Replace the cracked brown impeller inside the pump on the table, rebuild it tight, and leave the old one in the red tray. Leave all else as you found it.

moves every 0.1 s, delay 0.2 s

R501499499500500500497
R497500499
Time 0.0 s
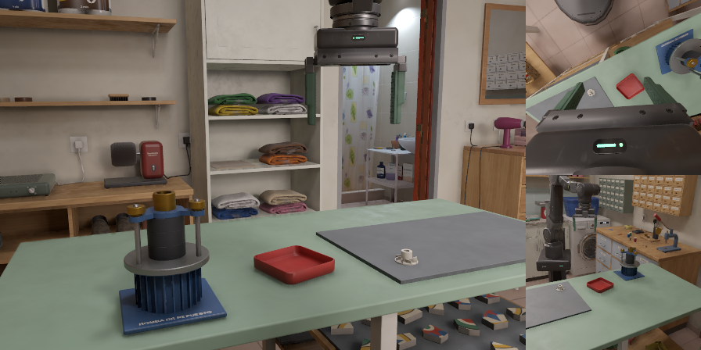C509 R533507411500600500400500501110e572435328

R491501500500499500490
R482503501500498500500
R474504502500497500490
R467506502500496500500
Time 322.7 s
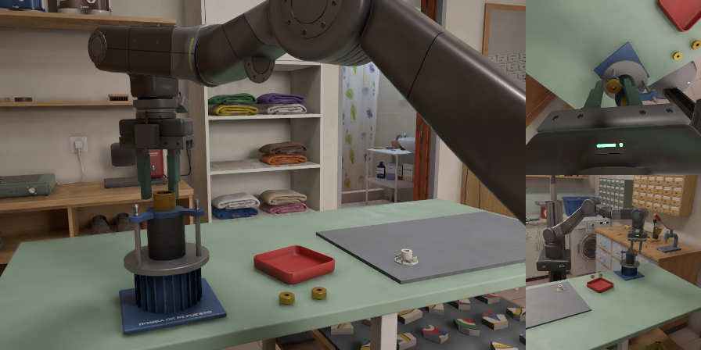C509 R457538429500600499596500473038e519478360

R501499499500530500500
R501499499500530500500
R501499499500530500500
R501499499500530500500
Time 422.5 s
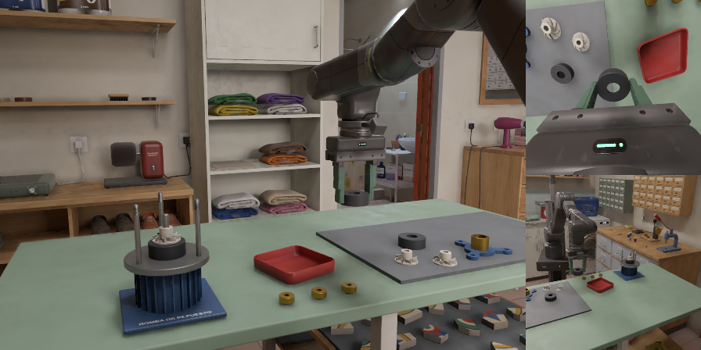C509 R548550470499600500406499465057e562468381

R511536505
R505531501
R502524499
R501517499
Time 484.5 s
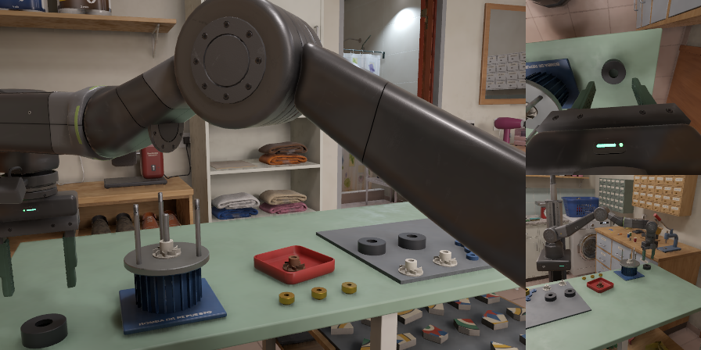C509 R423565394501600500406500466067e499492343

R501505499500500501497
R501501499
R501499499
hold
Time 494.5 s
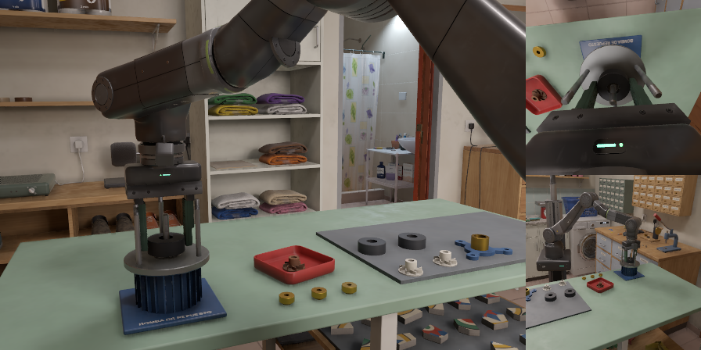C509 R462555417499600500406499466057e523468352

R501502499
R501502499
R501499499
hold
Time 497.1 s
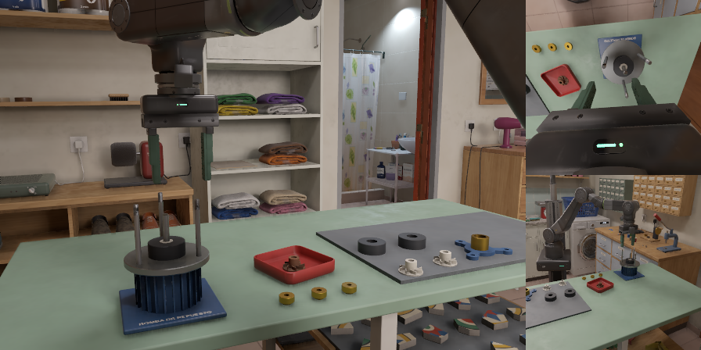C509 R471528420499600500406499466066e530461350

R549502515500500499495
R549504513
R549506512500500500495
R548508511
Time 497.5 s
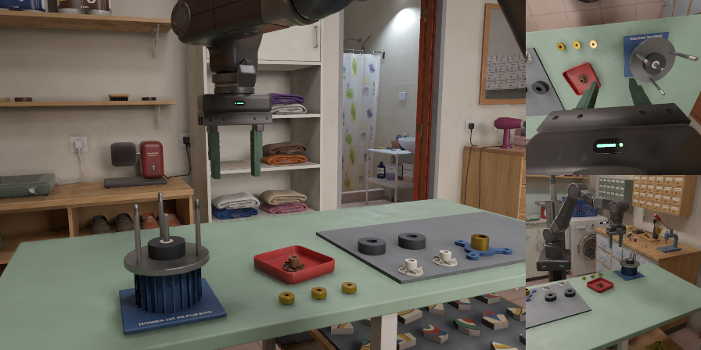C509 R492529428500600500406499465056e541454351

R547510510500500500495
R547512510
R547512510501501499495
R547513508
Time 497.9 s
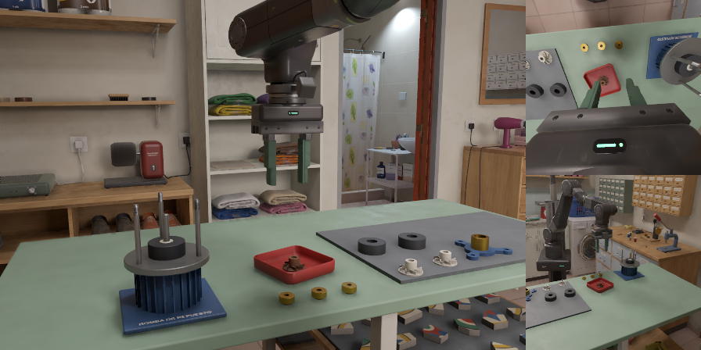C509 R513534433499600499406499465046e551450353

R547514507500500500495
R548514508
R548514508500500499496
R547514508
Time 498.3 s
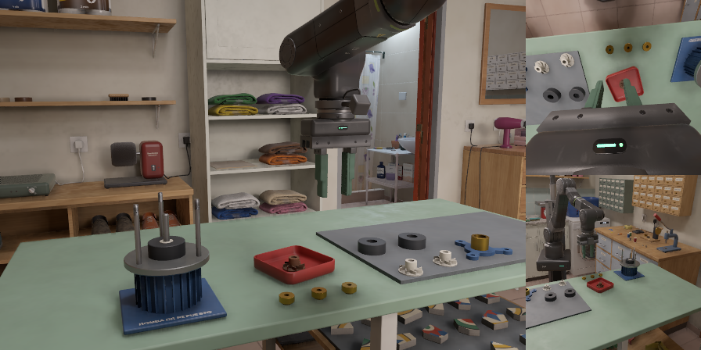C509 R536541438499600499406499466036e561448356

R546515508
R545517508
R542520507
R534527505
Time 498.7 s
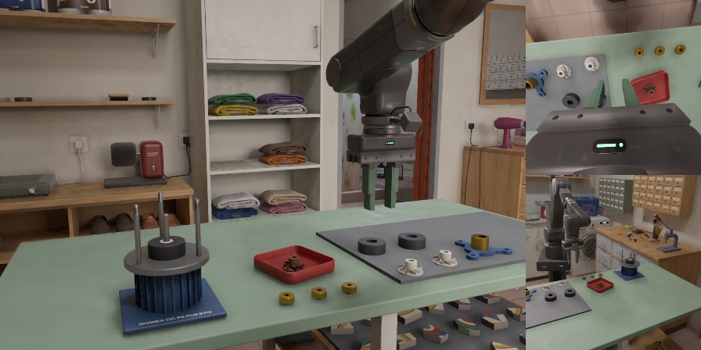C509 R557548442500600499406500466032e569449360

R523532504
R512532502
R505526500
R501518499
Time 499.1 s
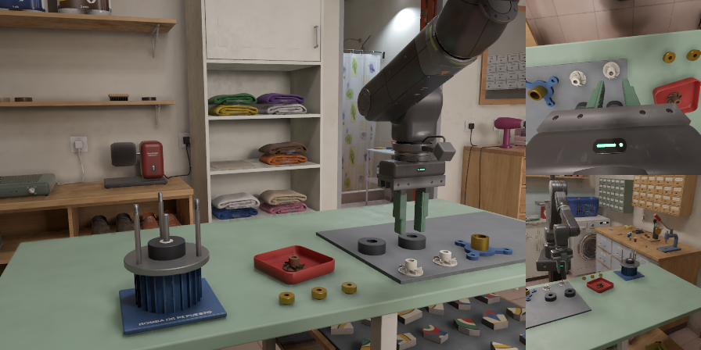C509 R568562444500600499406500466032e571453367

R500511499
R500504499
hold
hold
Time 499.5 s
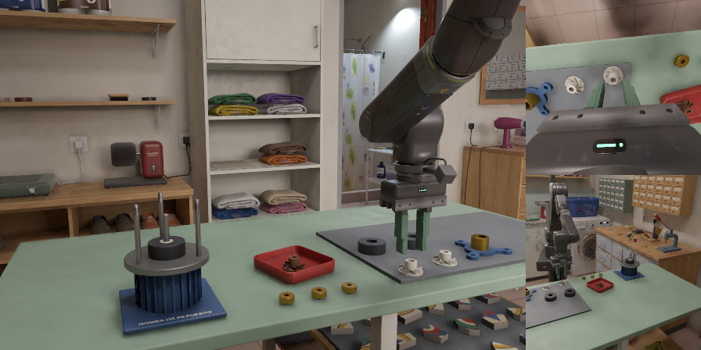C509 R568568444500600499406500466032e571455369

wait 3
R500499499
hold
hold
R500500499
R501504499
R501508499
R501510499
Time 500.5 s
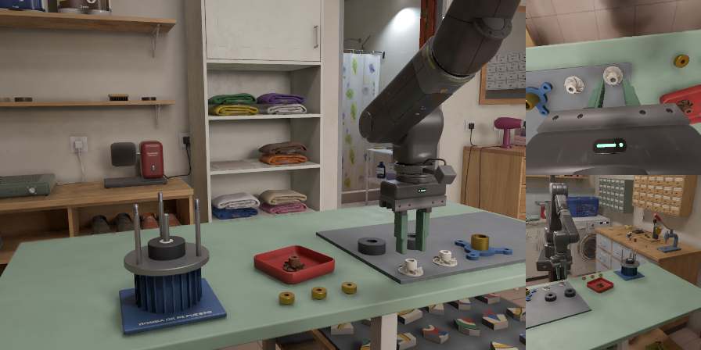C509 R568568444500600500406500466032e571455370

R500511499500500500503
R500510499
R500509499
hold
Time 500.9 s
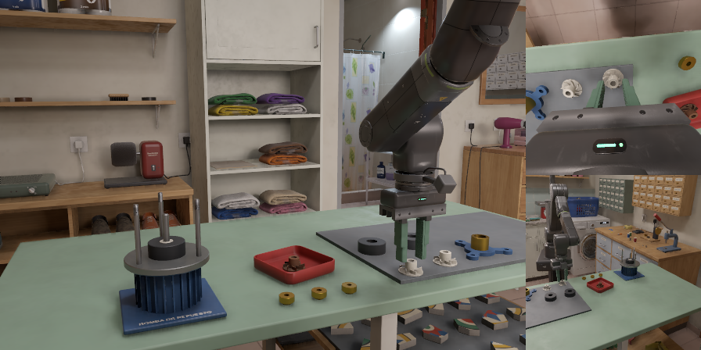C509 R568573444500600500406500466032e570457372

R500501499501500501503
R500499499501500501503
R501499499500500500503
R501499499500500500495
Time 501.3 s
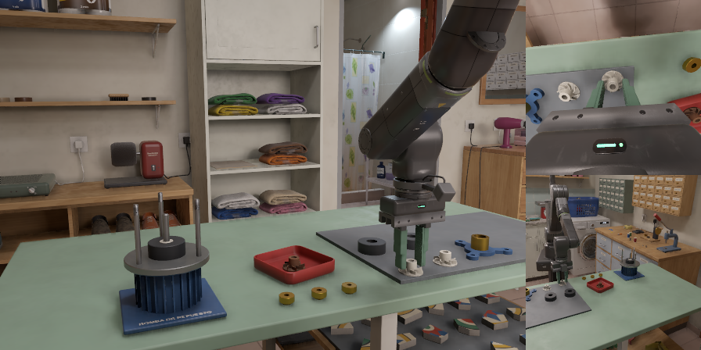C509 R568575444500600500406500466032e570457372

R500499499500500500500
hold
R500499500500500500505
hold
hold
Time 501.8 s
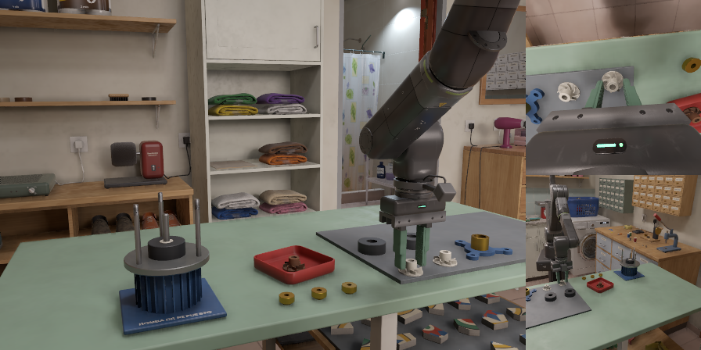C509 R568575444500600500406500466035e570457372

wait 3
R501500499500500500495
hold
hold
R500499499
R500499499500500500495
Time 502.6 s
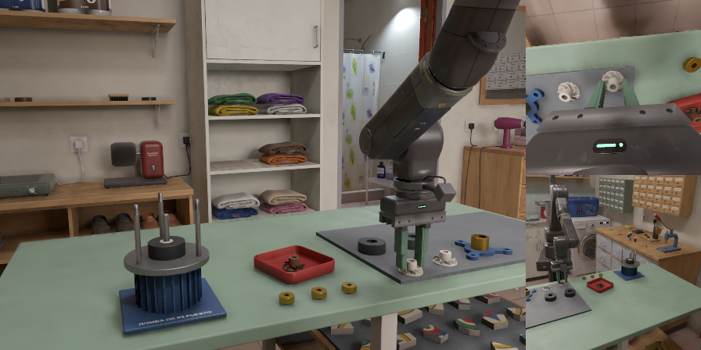C509 R568575444500600500406500466026e570458372

hold
R500499499500500500495
hold
hold
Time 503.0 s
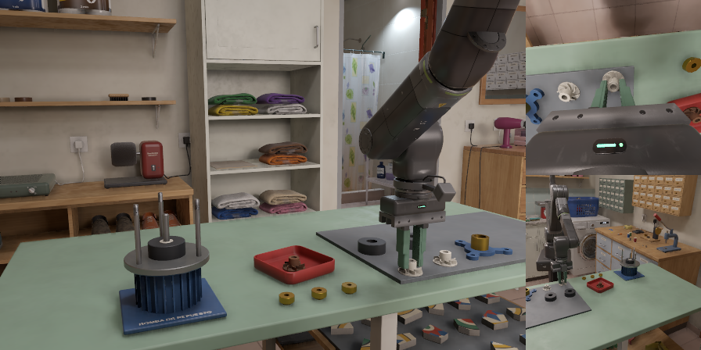C509 R568575444500600500406500466020e570458372

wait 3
R501493499
R500485499
R500475498
R498467498
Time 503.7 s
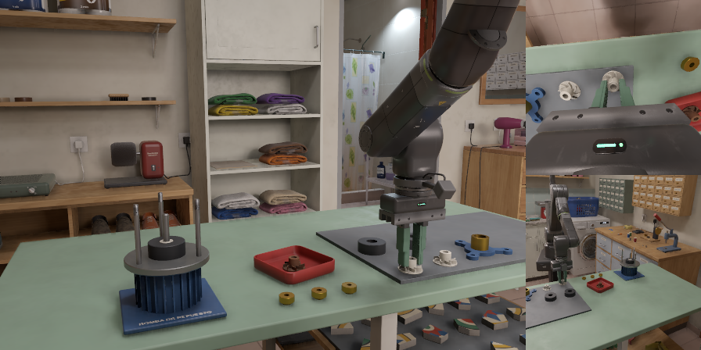C509 R568572444500600500406500466020e570456371

R494461498
R487458497
R477463494
R469470492
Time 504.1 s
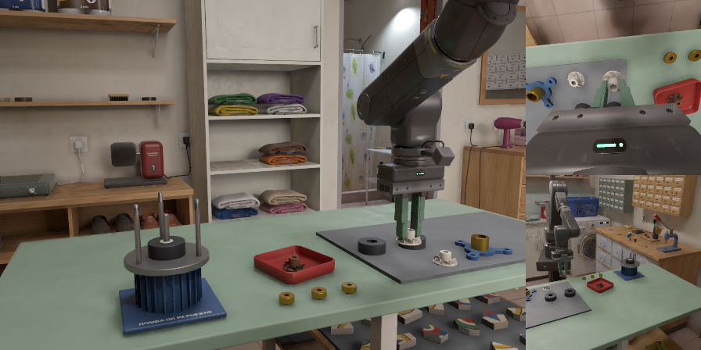C509 R565558444500600500406500466020e571452366

R463477492
R459481492
R458484491
R458484490
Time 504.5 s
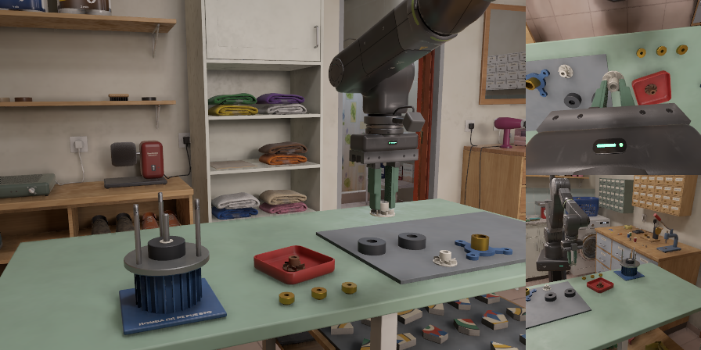C509 R548544440500600500406500466020e566448357

R458484490
R458484491
R459484492
R459483491
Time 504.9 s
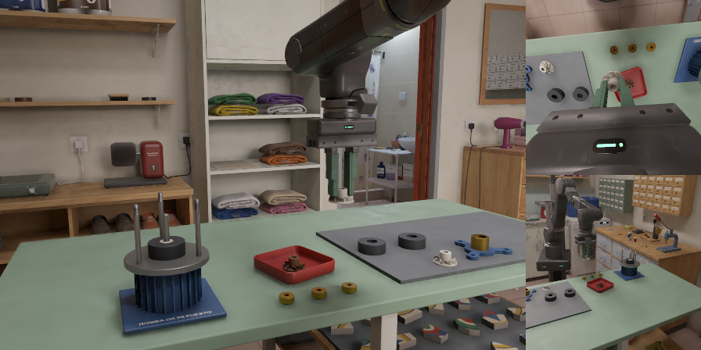C509 R529537436500600500406500466020e559448354

R459483490
R458483489
R457485488
R457488488
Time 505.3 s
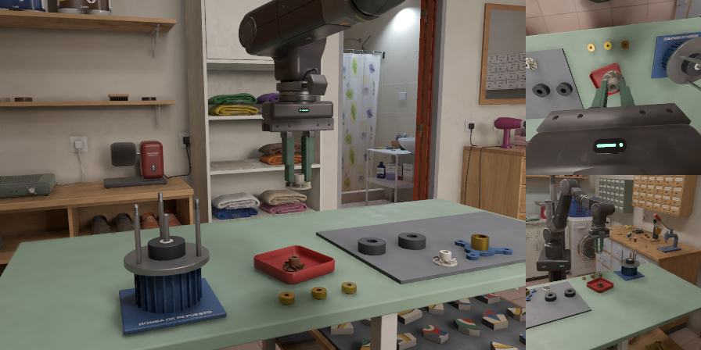C509 R510530432500600500406500466020e551450352

R457490487
R456493486
R456496485
R457498484
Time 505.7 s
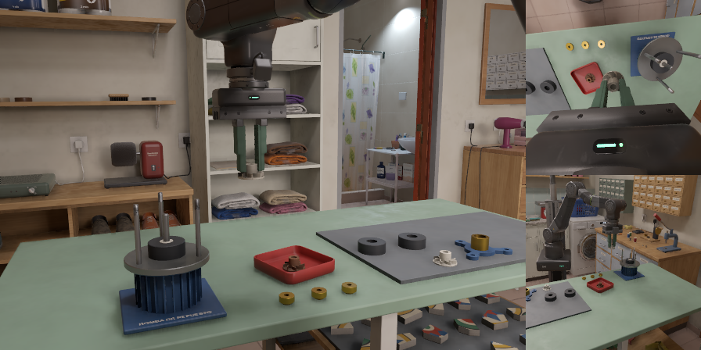C509 R490526427500600500406500466020e542454351

R457498483
R458499482
R462505485
R470511488
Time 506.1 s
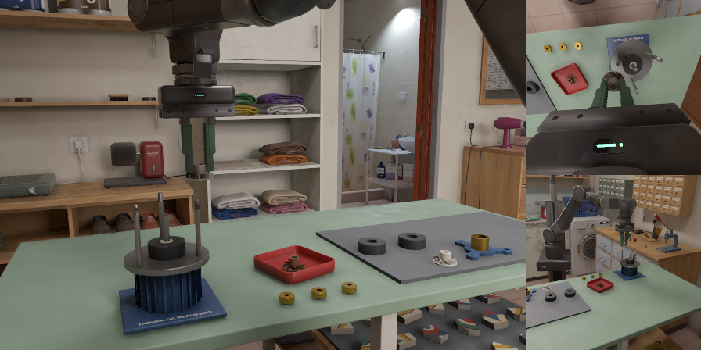C509 R470526420500600500406500466020e531460350

R484518493
R496521497
R501517499
R501510499
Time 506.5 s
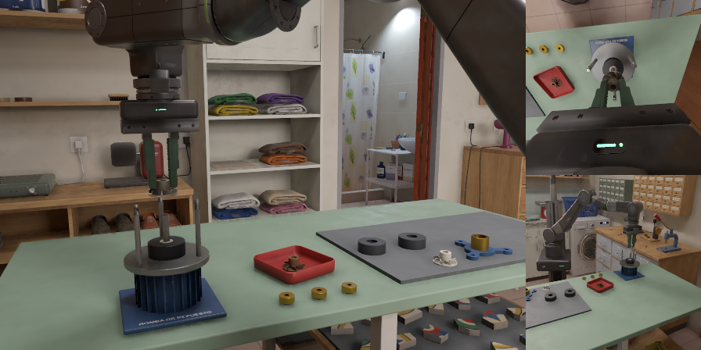C509 R462533417500600500406500466020e526464350

R501505499
hold
hold
hold
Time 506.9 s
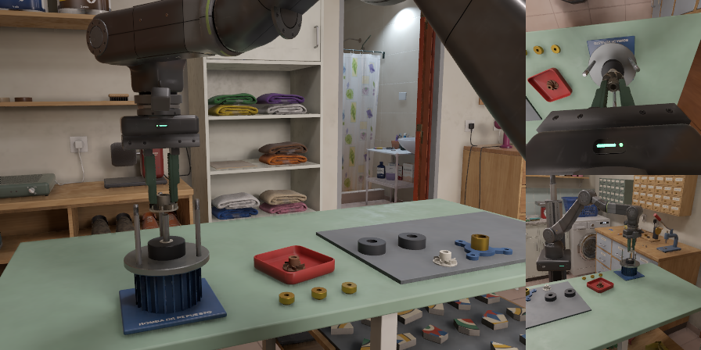C509 R461537417500600500406500466020e525464350

hold
hold
R502498498
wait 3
R501500500
R502501501
R502502501
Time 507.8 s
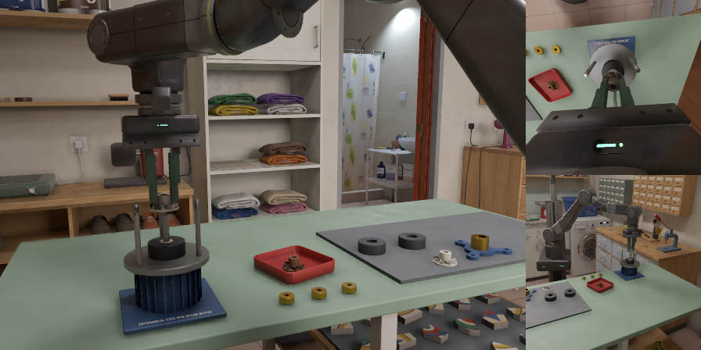C509 R462536416500600500406500466020e525464350

R502501500
R501501499
R501502499
R501503499
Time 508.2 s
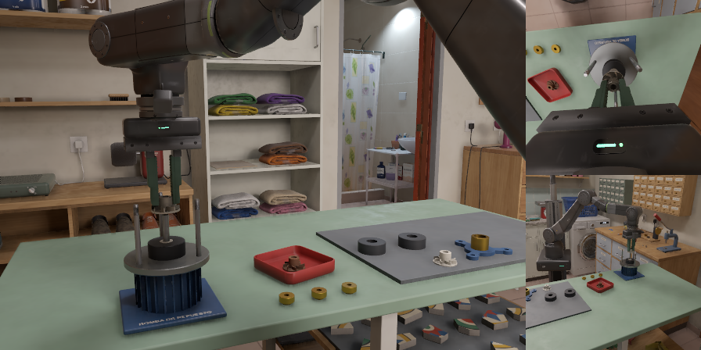C509 R462537417500600500406500466020e525465350

R501503499
R501504499
R501504499
R501497499
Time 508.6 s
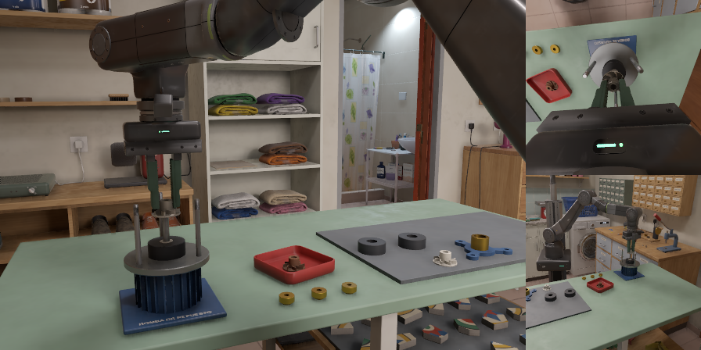C509 R462539417500600500406499466020e525465351

R501494499
hold
hold
hold
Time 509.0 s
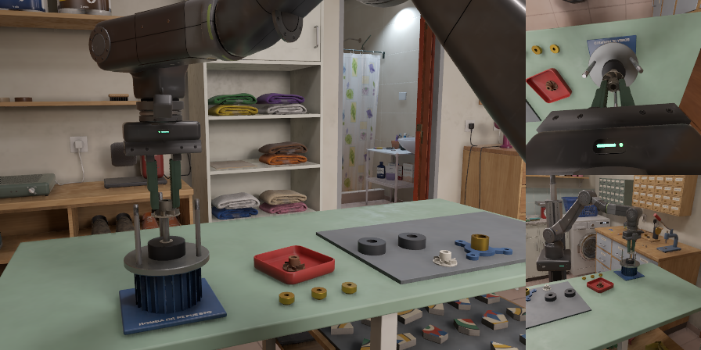C509 R462539417500600500406500466020e525465351

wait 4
R501500498
hold
R501501499
R501503499
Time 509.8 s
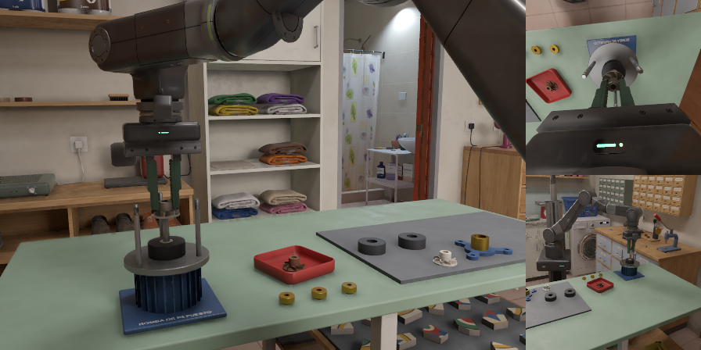C509 R462539417500600500406500466020e525465350

R501504499
R501503499
R501503499
R501504499
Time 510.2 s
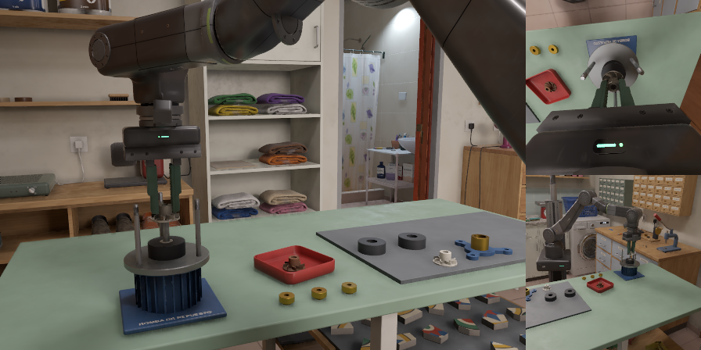C509 R462541417500600500406500466020e525465351

R501504499
R501503499
R501502499
R501502499
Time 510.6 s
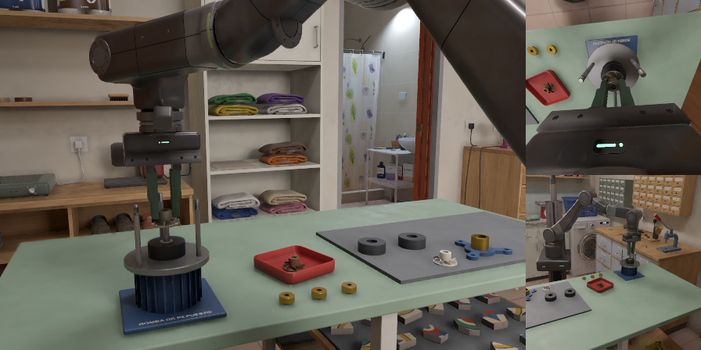C509 R462543417500600500406500466020e525466351

R501503499
R501503499
R501503499
R501503499
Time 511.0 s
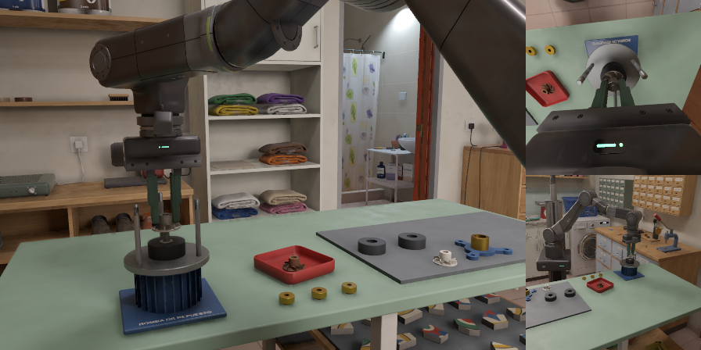C509 R462545417500600500406500466020e524466351

R501503499
R501503499
R501503499
R501503499
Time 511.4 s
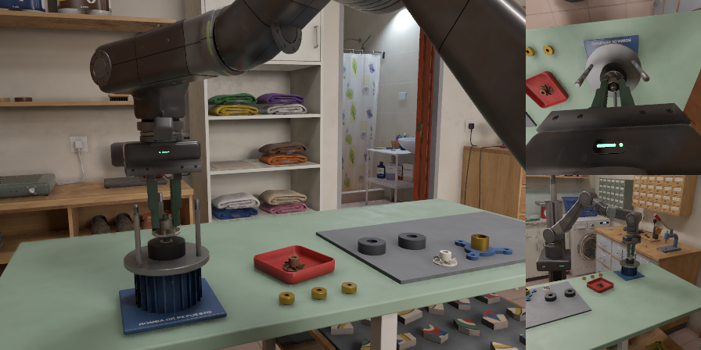C509 R462546417500600500406500466020e524466351

R501503499
R501503499
R501503499
R501503499
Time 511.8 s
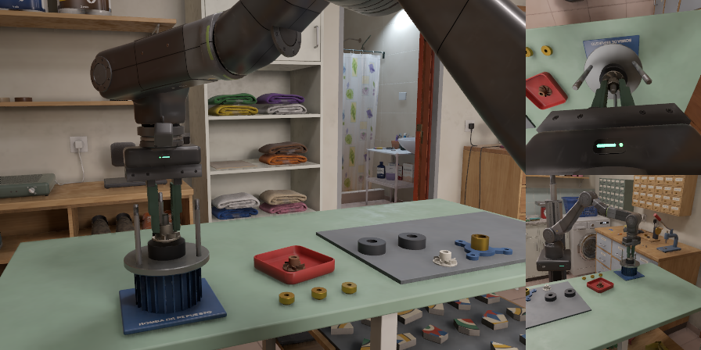C509 R462548417500600500406500466020e524467352

R501503499
R501503499
R501499499
hold
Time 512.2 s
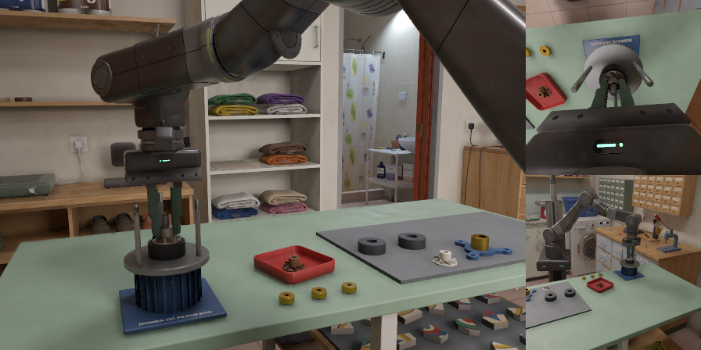C509 R462549417500600500406500466020e524467352

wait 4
R501499499500500500515
R501499499501500500511
hold
R501499499500500500500
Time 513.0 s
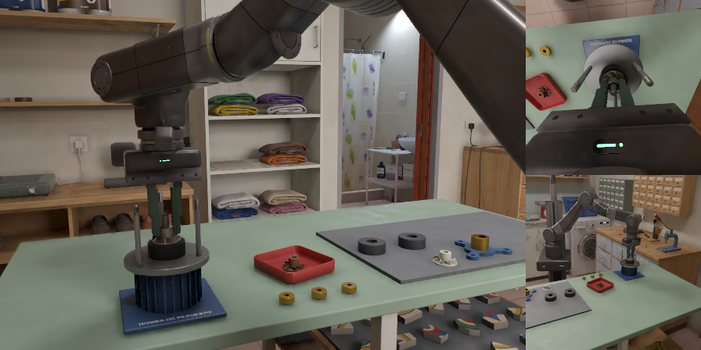C509 R462549417500600500406500466020e524467352

hold
hold
R501497499
R501491499
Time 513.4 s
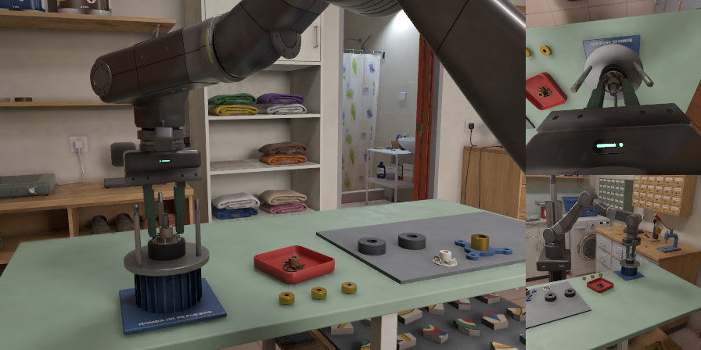C509 R462549417500600500406500466031e524467352

R501482499
R501473499
R503467500
R507461503
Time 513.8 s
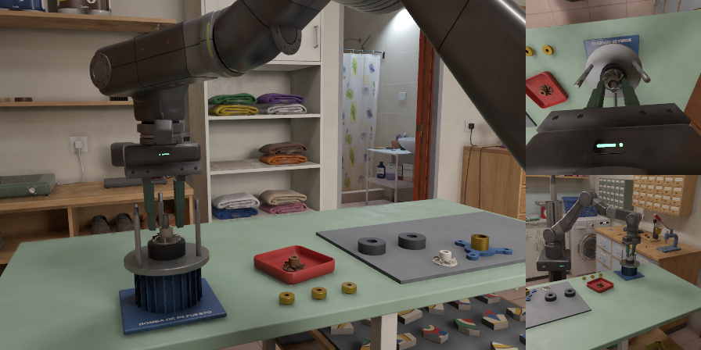C509 R462544417500600500406500466031e525465351

R515463508
R528478515
R538494521500500500503
R542501524
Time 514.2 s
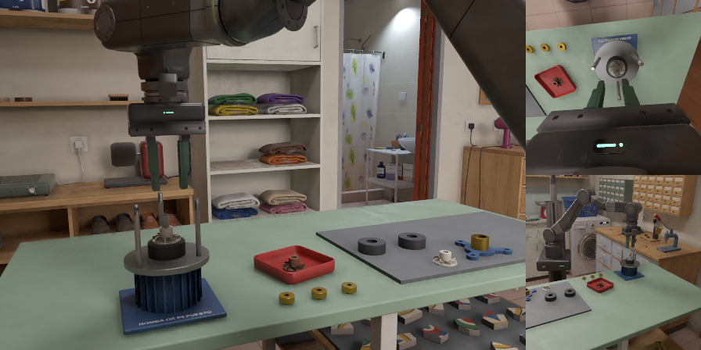C509 R465530419500600500406500466031e528463351

R543503524500500500509
R543504523
R543503523501500500514
R543504523
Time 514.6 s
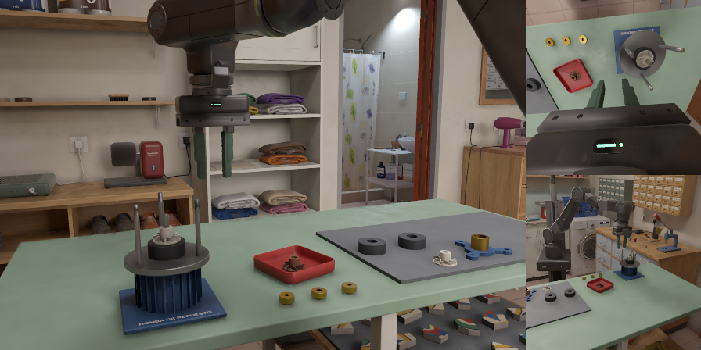C509 R483530430500600500406500466031e536459355

R542506524500500500506
R541508525
R541509525500500499505
R541510524
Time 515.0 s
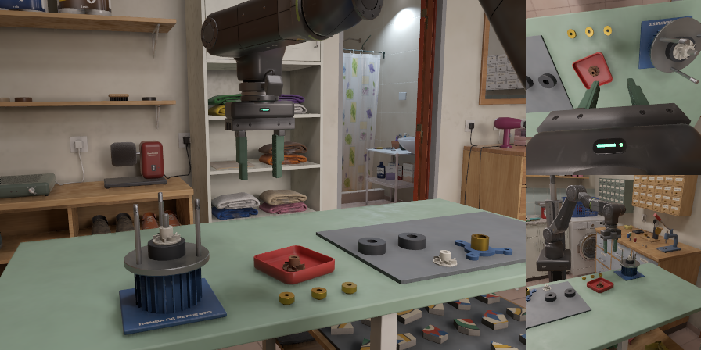C509 R503532442499600500406499466051e546458362

R540511523501500500506
R540512523
R539513522500500500505
R539515521
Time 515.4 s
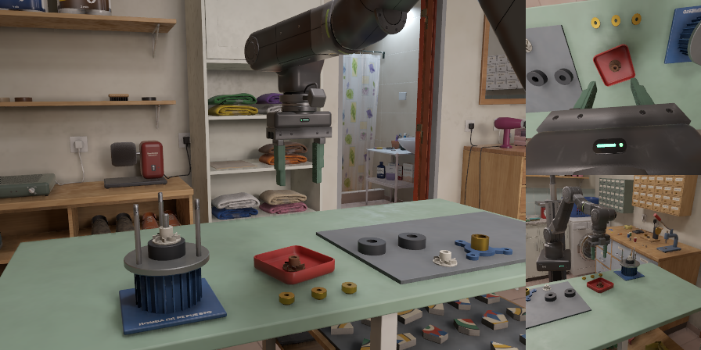C509 R521538454500600500406500466062e553460369

R539515521
R540514522
R541515522
R540517522
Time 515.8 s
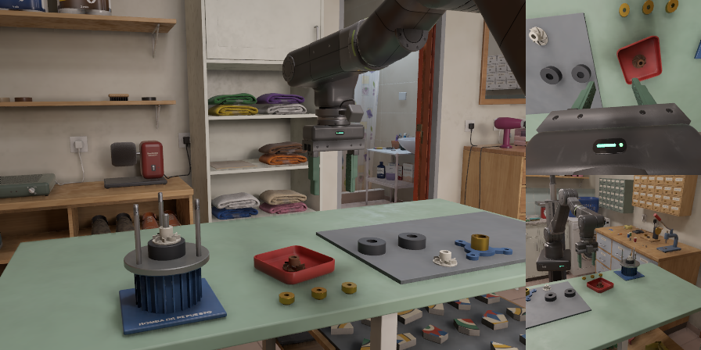C509 R538545464500600500406499466067e559465377

R535521520501500500504
R525529514
R516533507
R507531503
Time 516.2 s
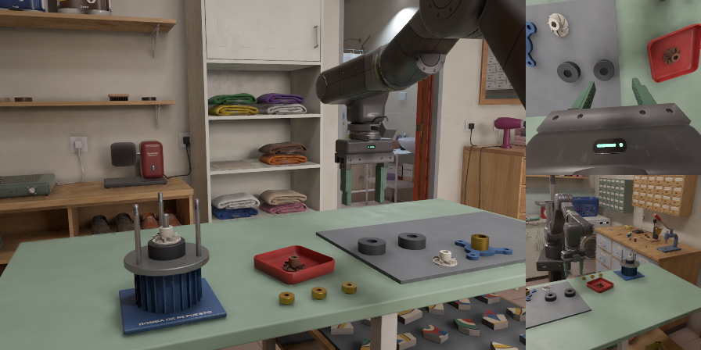C509 R555554474499600500406499466067e565471385

R502524500501500499497
R500517499
R500509500500500500500
R501504500500500500507
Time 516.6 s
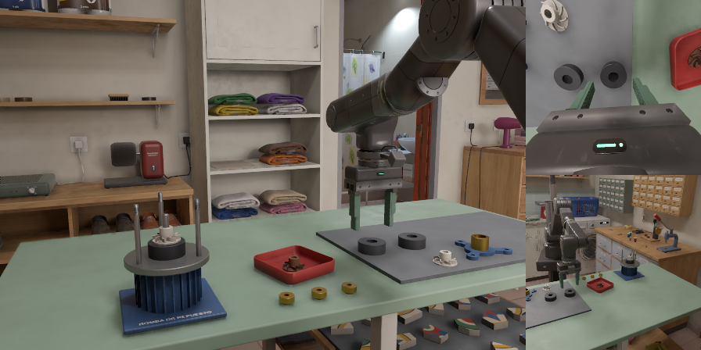C509 R557566475500600501406500466071e565475388

hold
hold
hold
R500499499
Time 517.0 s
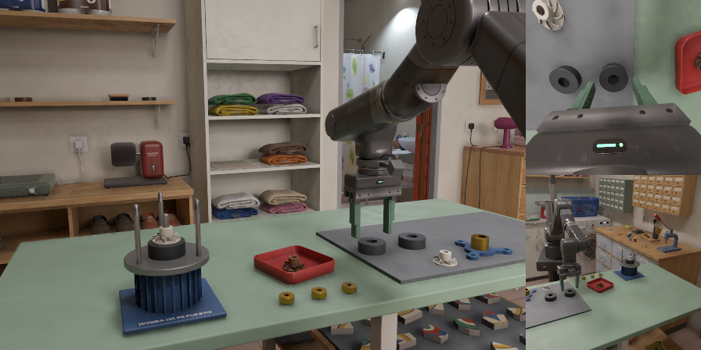C509 R557569475500600501406501466068e564476389

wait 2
R501503498500500501503
R501508498
R502510498
R501510498500500500497
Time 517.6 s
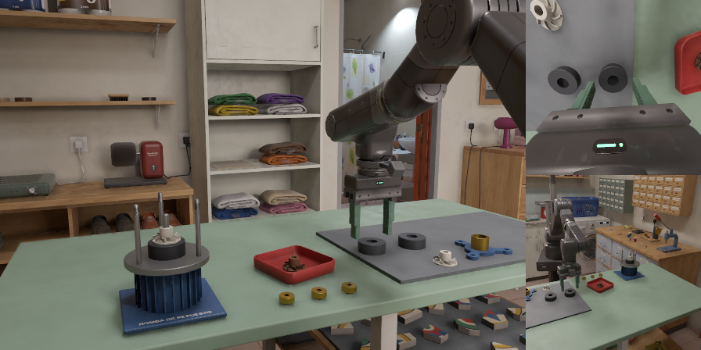C509 R557570475500600501406500466068e564477389

R501510498
R501510498
R501506498
R501501498500500500505
